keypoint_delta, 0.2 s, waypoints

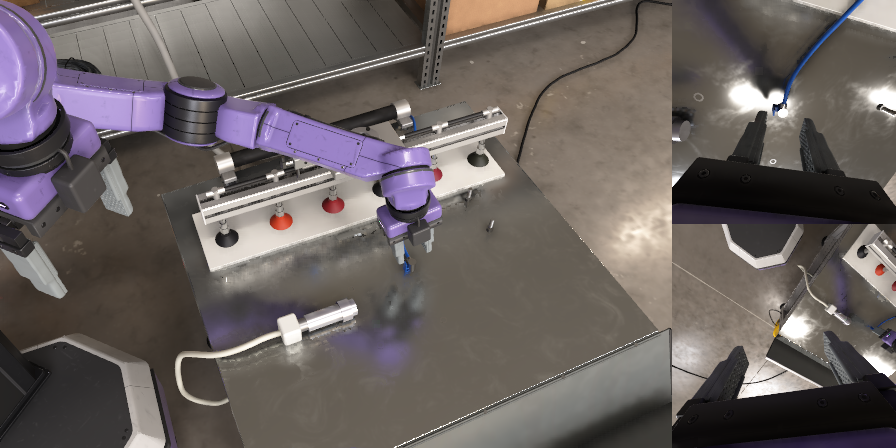R -247 470 353, 0 100 0, 39 0 92, 94. L 120 873 633, 13 99 6, 92 -14 37, 42. Camera 1535, -1 79 62, 100 1 0

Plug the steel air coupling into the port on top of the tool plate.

R500500500 L500508500496501499504500502
